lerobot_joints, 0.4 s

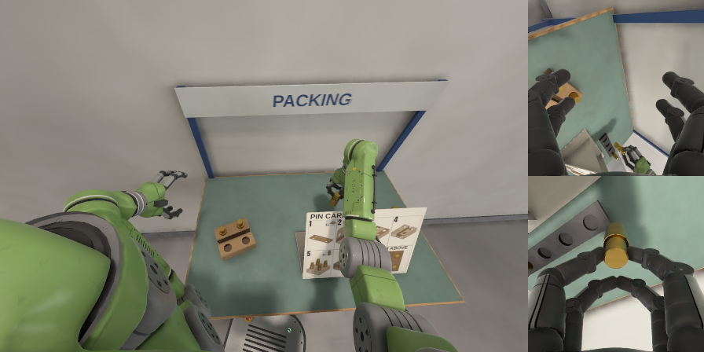R joints -3 21 31 61 127 135 54, 622 -175 183, 12 -3 -99, 21 98 -1, 18, tips 19 -17 146, 18 18 146, -18 6 142, -18 -5 142. L joints 58 -25 43 129 101 -148 -150, 372 380 332, 71 0 -71, 71 0 71, 103, tips 19 60 147, 18 -59 147, -18 -59 146, -18 59 146. Torso joints 840. Base. Head 14 50. Camera 108 19 832, 62 16 -77, 24 -97 0
{"right_j1.pos": -3.4, "right_j2.pos": 21.2, "right_j3.pos": 31.4, "right_j4.pos": 60.7, "right_j5.pos": 127.0, "right_j6.pos": 135.5, "right_j7.pos": 53.9, "right_grip.pos": 15, "right_thumb_x.pos": 18.6, "right_thumb_y.pos": -16.8, "right_thumb_z.pos": 146.0, "right_index_x.pos": 18.4, "right_index_y.pos": 17.5, "right_index_z.pos": 146.1, "right_middle_x.pos": -18.4, "right_middle_y.pos": 5.7, "right_middle_z.pos": 141.8, "right_ring_x.pos": -18.4, "right_ring_y.pos": -4.6, "right_ring_z.pos": 141.7, "left_j1.pos": 58.5, "left_j2.pos": -24.9, "left_j3.pos": 42.8, "left_j4.pos": 128.7, "left_j5.pos": 101.0, "left_j6.pos": -147.9, "left_j7.pos": -150.5, "left_grip.pos": 81, "left_thumb_x.pos": 18.5, "left_thumb_y.pos": 59.7, "left_thumb_z.pos": 146.6, "left_index_x.pos": 18.4, "left_index_y.pos": -58.9, "left_index_z.pos": 146.9, "left_middle_x.pos": -18.4, "left_middle_y.pos": -59.1, "left_middle_z.pos": 146.5, "left_ring_x.pos": -18.4, "left_ring_y.pos": 59.4, "left_ring_z.pos": 146.5, "t1.pos": 840.2, "forward.pos": 0.0, "left.pos": 0.0, "turn_left.pos": 0.0, "pan.pos": 14.2, "tilt.pos": 50.3}

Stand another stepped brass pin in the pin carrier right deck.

{"right_j1.pos": -13.7, "right_j2.pos": 19.8, "right_j3.pos": 33.5, "right_j4.pos": 61.5, "right_j5.pos": 124.9, "right_j6.pos": 139.0, "right_j7.pos": 52.4, "right_grip.pos": 3, "right_thumb_x.pos": 18.6, "right_thumb_y.pos": 4.3, "right_thumb_z.pos": 136.0, "right_index_x.pos": 18.4, "right_index_y.pos": -13.5, "right_index_z.pos": 131.0, "right_middle_x.pos": -18.4, "right_middle_y.pos": -11.9, "right_middle_z.pos": 132.2, "right_ring_x.pos": -18.4, "right_ring_y.pos": 11.4, "right_ring_z.pos": 132.7, "left_j1.pos": 58.6, "left_j2.pos": -24.9, "left_j3.pos": 42.8, "left_j4.pos": 128.7, "left_j5.pos": 101.1, "left_j6.pos": -147.9, "left_j7.pos": -150.6, "left_grip.pos": 82, "left_thumb_x.pos": 18.5, "left_thumb_y.pos": 59.8, "left_thumb_z.pos": 146.4, "left_index_x.pos": 18.4, "left_index_y.pos": -59.2, "left_index_z.pos": 146.8, "left_middle_x.pos": -18.4, "left_middle_y.pos": -58.9, "left_middle_z.pos": 146.5, "left_ring_x.pos": -18.4, "left_ring_y.pos": 59.2, "left_ring_z.pos": 146.7, "t1.pos": 840.3, "forward.pos": 0.1, "left.pos": 0.0, "turn_left.pos": 0.0, "pan.pos": 14.1, "tilt.pos": 50.3}
